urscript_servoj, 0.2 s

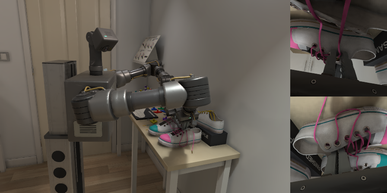R joints 103 12 -100 97 -56 13 72, 522 29 89, 2 41 -91, -95 -26 -14, 3. L joints 107 33 -111 121 -38 -8 -81, 511 66 88, 27 -55 -79, 95 28 13, 12. Torso joints 608. Base. Camera 228 -906 507, 7 97 -25, 100 -6 4
servoj([1.8057, 0.2167, -1.7519, 1.6848, -0.9788, 0.2188, 1.2604]) # right
rq_move(248) # right
servoj([1.8682, 0.5772, -1.9371, 2.1130, -0.6672, -0.1472, -1.4085]) # left
rq_move(226) # left
set_torso([0.608])
set_base([0.000, 0.000, 0.0000])

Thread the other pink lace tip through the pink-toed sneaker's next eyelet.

servoj([1.8095, 0.2081, -1.7560, 1.6746, -0.9877, 0.2287, 1.2601]) # right
rq_move(242) # right
servoj([1.8881, 0.5964, -1.9315, 2.1280, -0.6775, -0.1307, -1.4015]) # left
set_base([0.000, 0.000, -0.0003])
